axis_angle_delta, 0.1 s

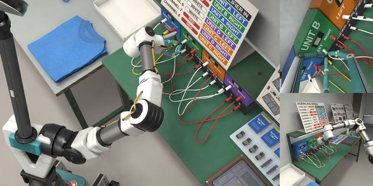R 732 -445 134, 62 -44 -65, -53 37 -76, 14, tips 0 -13 199, 11 7 199, -12 7 199. Base. Camera -341 -785 1829, 41 22 -89, 33 -94 -9

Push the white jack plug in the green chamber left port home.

position: 0.8 -0.6 -1.0; rotation: 0.42 -0.82 0.39 0.2; gripper: 1.4; thumb: 0.0 0.1 0.0; index: 0.0 0.0 0.0; middle: 0.0 0.0 0.0
base: 0.0 0.0 0.0
